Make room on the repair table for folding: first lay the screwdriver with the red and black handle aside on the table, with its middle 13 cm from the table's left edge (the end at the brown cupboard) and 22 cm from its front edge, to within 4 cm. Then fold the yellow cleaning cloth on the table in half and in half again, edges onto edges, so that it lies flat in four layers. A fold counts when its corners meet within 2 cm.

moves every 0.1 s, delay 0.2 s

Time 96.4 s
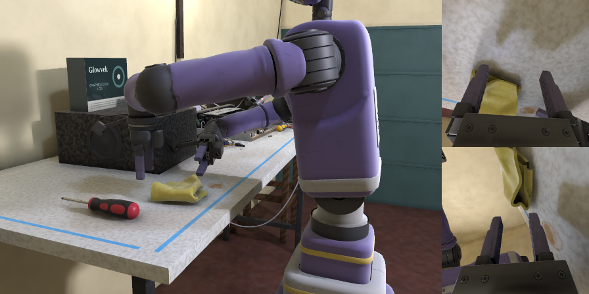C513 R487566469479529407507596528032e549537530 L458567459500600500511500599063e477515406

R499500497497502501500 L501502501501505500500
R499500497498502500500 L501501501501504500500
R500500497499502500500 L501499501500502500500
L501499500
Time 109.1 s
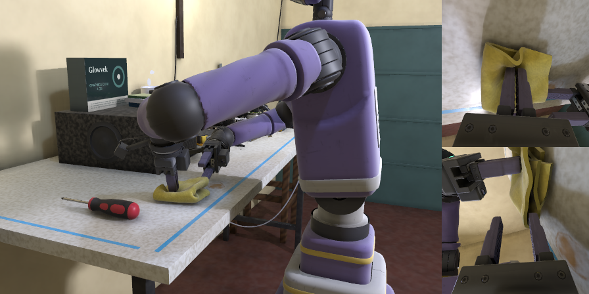C513 R490567459475524406506597523032e551541527 L475573449507594534518466592002e486521379

R496501507e494497501
R496502505e494497500
R496501504e495499498
R498500503e496501498
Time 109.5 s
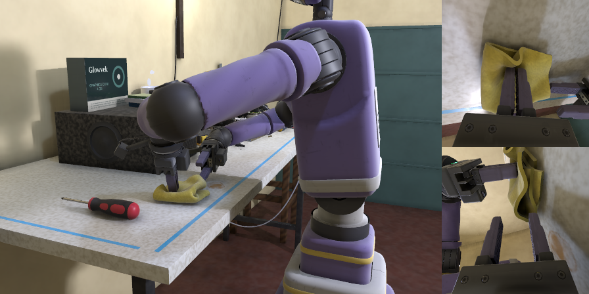C513 R488568462475524406506597523032e549541527 L475573449507594534518466592002e486521379

R498501502e497501498
R498501502e497501498
Re498500498
R501499500501500500500
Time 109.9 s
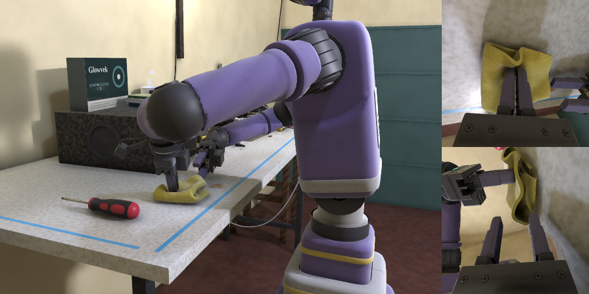C513 R486568464475524406506597523032e549541527 L475573449507594534518466592002e486521379

hold
hold
hold
R499499501
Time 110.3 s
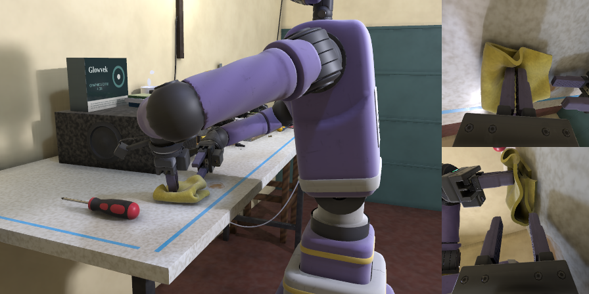C513 R486568464475525406506597524032e548540527 L475573449507594534518466592002e486521379

R498500501501499499500
R497500501502498499500
R497501501503498499500
R496501501503498500500
R496501501503498500500
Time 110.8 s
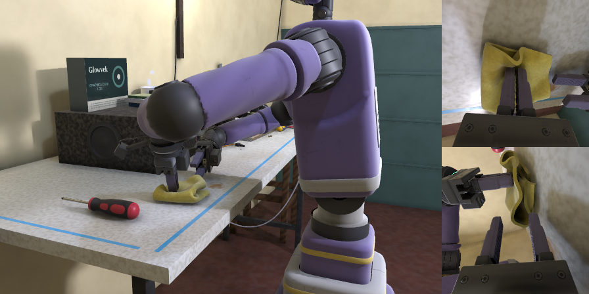C513 R485569464477527406507596526032e546540526 L475573449507594534518466592002e486521379

R496500500503498499500
R496500498503498499500
R497501497503499500500
R497501497502499500500
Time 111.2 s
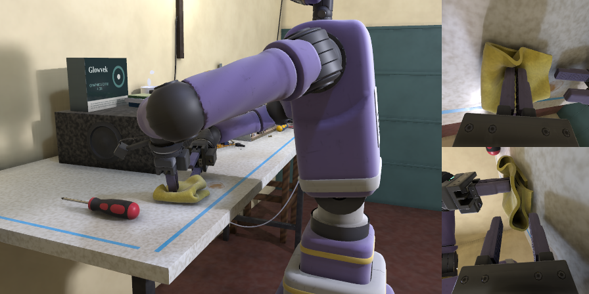C513 R483569465481531407507595530032e542539525 L475573449507594534518466592002e486521379

R498501496
R499501495
R500500495501500500500
R500500495
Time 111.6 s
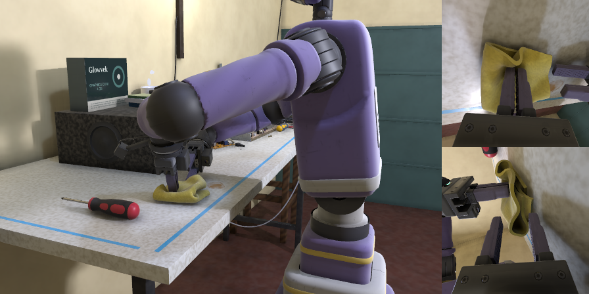C513 R481570463482533407507594532032e540539524 L475573449507594534518466592002e486521379

R501500496
R501499498
hold
hold
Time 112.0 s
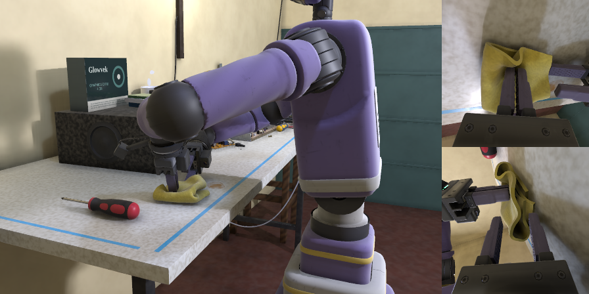C513 R481571461482534408507594533032e540539523 L475573449507594534518466592002e486521379

hold
R501499498
R501499497
R501499497
R500499497
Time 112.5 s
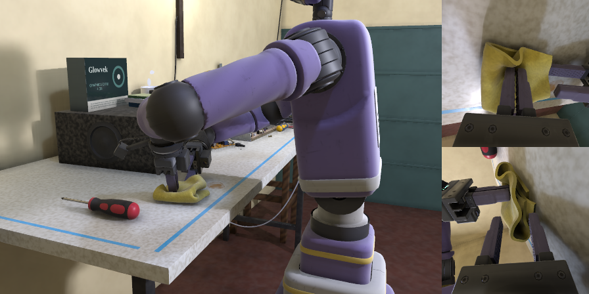C513 R480570460482534408507594533032e539539523 L475573449507594534518466592002e486521379

R500499496
R500500497
R501500498
R501499499
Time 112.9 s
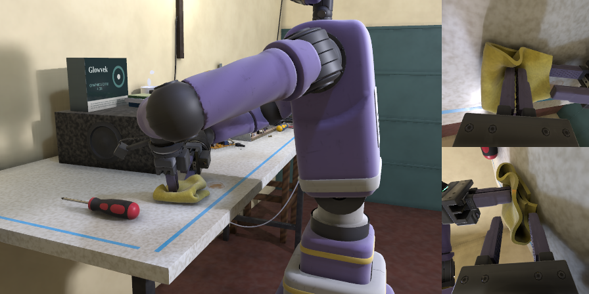C513 R480570459482534408507594533032e539539522 L475573449507594534518466592002e486521379

hold
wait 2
R501499499
R501499497
R501499497
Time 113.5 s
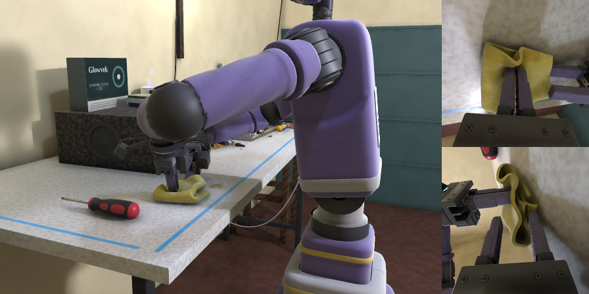C513 R480571459482534408507594533032e539539522 L475573449507594534518466592002e486521379

R501499497
R501499497
R501499497
R501498497
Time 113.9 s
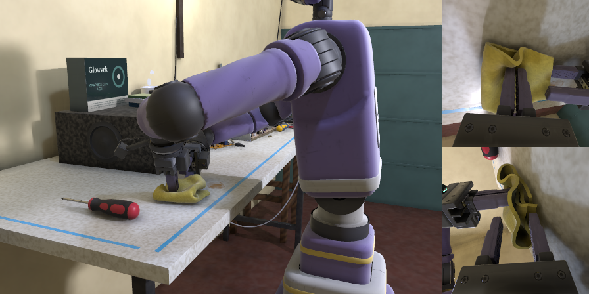C513 R480571457482534408507594533032e538539522 L475573449507594534518466592002e486521379

R500498497
hold
R501499499
hold
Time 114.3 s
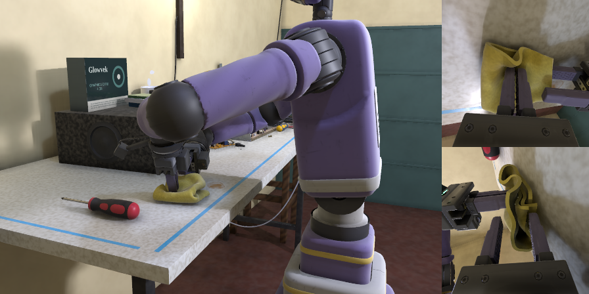C513 R479570456482534408507594533032e538539521 L475573449507594534518466592002e486521379

hold
R502499501
R503499502499500500500
R504499503
R504499504
R504499505
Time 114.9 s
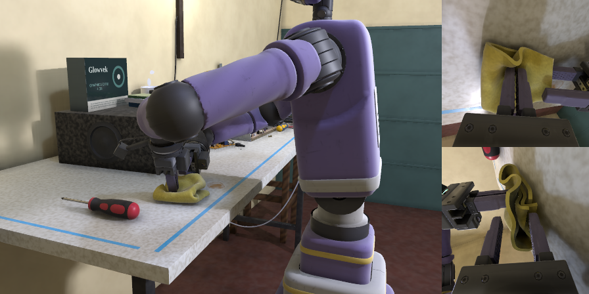C513 R480570456482533407507594533032e538540522 L475573449507594534518466592002e486521379

R504499505500500500505
R504499505498500501500
R504498505496500501509
R503497505496500501500
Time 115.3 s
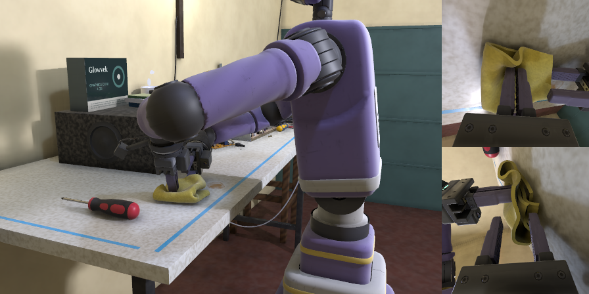C513 R481570459482533407507594532034e540540523 L475573449507594534518466592002e486521379

R503497505496500501504
R504497504496500501500
R503497503
R502498501499500500500
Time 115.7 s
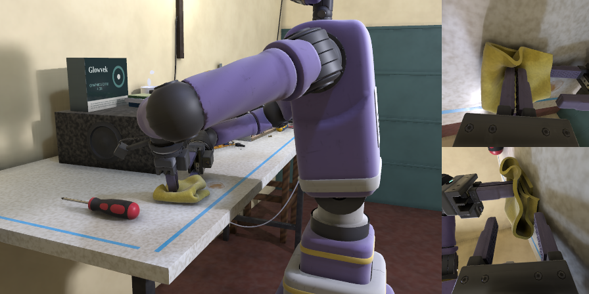C513 R482569461482527405506596526045e542541523 L475573449507594534518466592002e486521379

hold
hold
L501495499500500501505
L501489498500500501506
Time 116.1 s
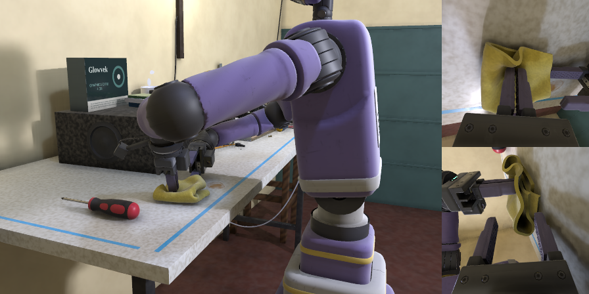C513 R482569461482525405505597525045e543541523 L475573449507594534518466592002e486521379

R502499500 L499486498
L498484498500500500509
L496483497499499500500
L492485497497498500514
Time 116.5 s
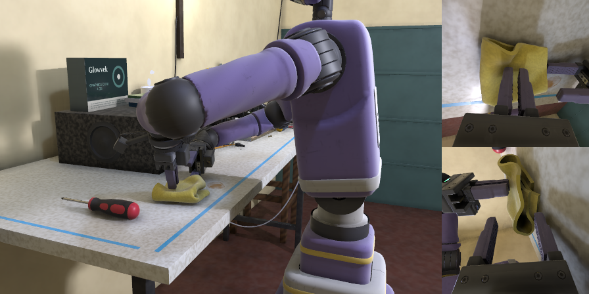C513 R482569461482525405505597525045e543541523 L474569448507594534518466592013e486518378

L485487498493497501500
L479488499489496502515
L476492501487494503500
L476497504487494503511
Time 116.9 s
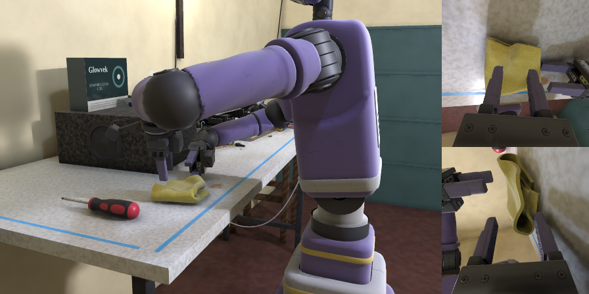C513 R482569461482525405505597525045e543541523 L469563447505596527515473595036e483515382

L478501507489494502500
L480504509491495501507
L483506510493496501500
L486507510494496501504
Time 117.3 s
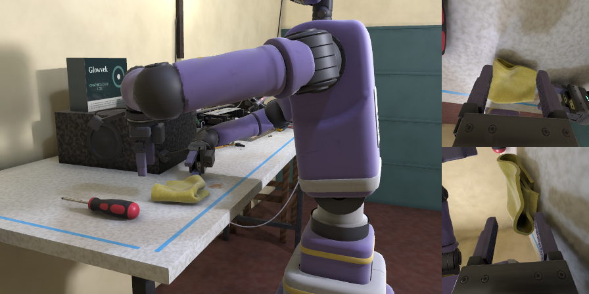C513 R482569462482525405505597525045e543541523 L458562449501600509507490599060e479514394

L490507508496497501500
L493506506497498501500
L497503503
hold
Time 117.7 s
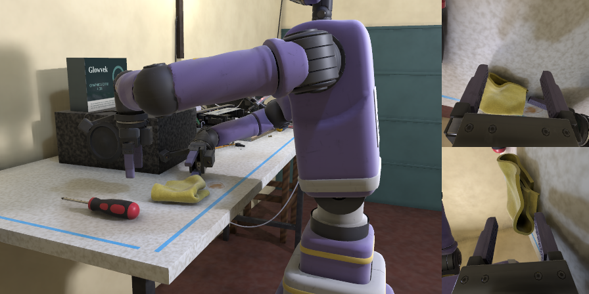C513 R482569462482525405505597525045e543541523 L452565453501600501502498600065e477515402

hold
hold
L501500500
R500500499
R500501499
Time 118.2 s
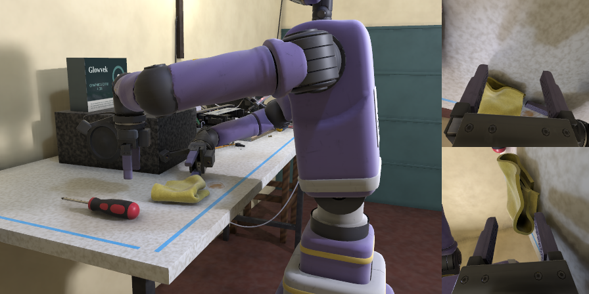C513 R483569462482525405505597525045e543541523 L451566454500600501501499600065e477515403

hold
R500500500
R500501500
R500501499
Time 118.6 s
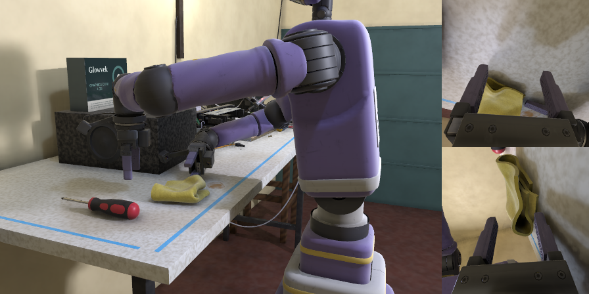C513 R482569462482525405505597525045e542541523 L451566454500600501501499600065e477515403

R501499500
R501499499
hold
hold
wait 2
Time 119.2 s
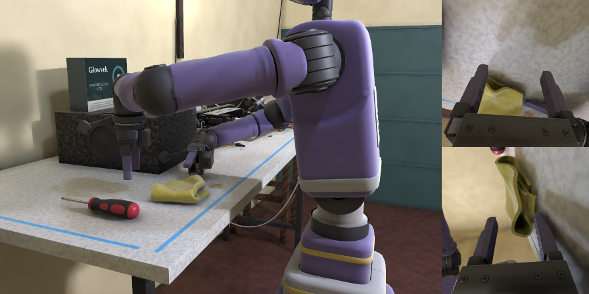C513 R482570462482525405505597525045e542542523 L451566454500600501501499600065e477515403

hold
R501499498
R501498497
R500498496
R500499496
R500500496
R501499497
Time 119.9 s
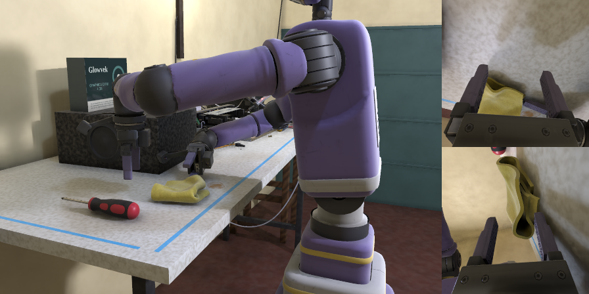C513 R481569460482525405505597525045e542542522 L451566454500600501501499600065e477515403

R501499497
R501499497
R501500496
R501500496
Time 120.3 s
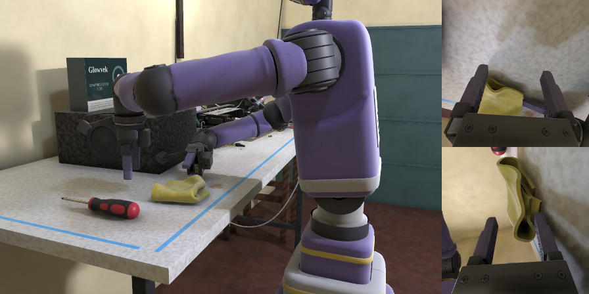C513 R481569459482525405506597525045e541542522 L451566454500600501501499600065e477515403

R500499497
R500499497
R501499496
R501499496
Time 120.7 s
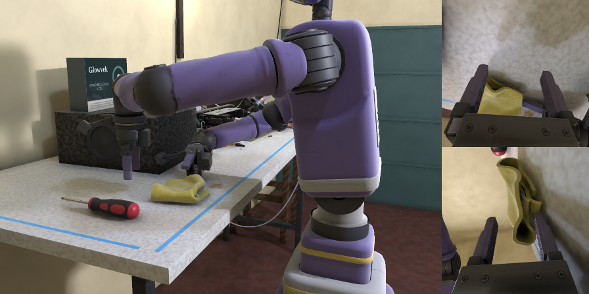C513 R481570457482525405505597525045e541542521 L451566454500600501501499600065e477515403

hold
R501499499
hold
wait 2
R501499499
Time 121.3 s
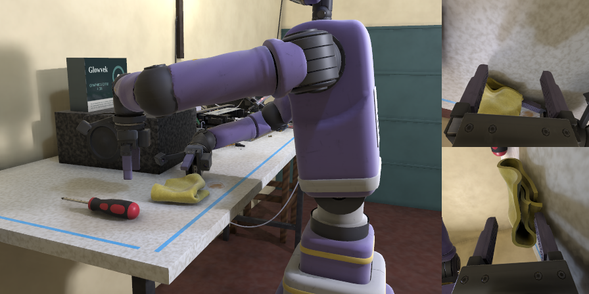C513 R481569456482525405505597525045e540542520 L451566454500600501501499600065e477515403

R501499498
R501499497
R501499497
R501499498
hold
